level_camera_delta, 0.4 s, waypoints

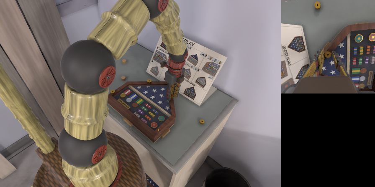R 163 805 718, 1 100 1, -74 1 -67, 31. Base. Camera 909, 0 74 67, 100 0 0

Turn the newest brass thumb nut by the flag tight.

R501500500499392500500 B500500500
